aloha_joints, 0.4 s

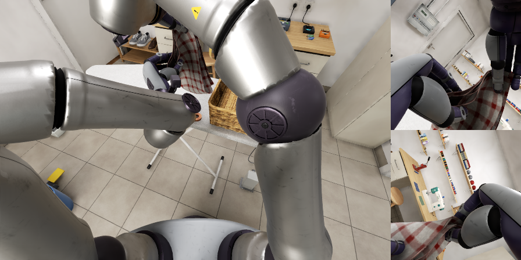R joints -52 41 48 98 -77 -148, 562 31 1257, 48 -55 -68, 86 17 47, 0, tips 19 42 138, 23 59 139, 6 57 140, -12 53 134. L joints -45 18 124 54 -73 28, 512 64 1179, 88 -47 -7, -47 -86 -21, 15, tips 17 -32 137, 23 -62 138, 5 -64 138, -13 -65 134. Camera 45 0 1436, 61 0 -79, -1 -100 0
[-0.789, 0.312, 2.168, 0.950, -1.278, 0.489, 0.14, 0.017, -0.032, 0.137, 0.023, -0.062, 0.138, 0.005, -0.064, 0.138, -0.013, -0.065, 0.134, -0.908, 0.709, 0.831, 1.709, -1.336, -2.581, 0.00, 0.019, 0.042, 0.138, 0.023, 0.059, 0.139, 0.006, 0.057, 0.140, -0.012, 0.053, 0.134]

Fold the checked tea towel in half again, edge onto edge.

[-0.789, 0.312, 2.168, 0.950, -1.278, 0.489, 0.00, 0.016, -0.042, 0.137, 0.022, -0.053, 0.138, 0.005, -0.056, 0.138, -0.012, -0.055, 0.134, -0.908, 0.709, 0.830, 1.709, -1.337, -2.582, 0.00, 0.023, 0.087, 0.113, 0.021, 0.032, 0.126, 0.005, 0.039, 0.130, -0.012, 0.053, 0.134]
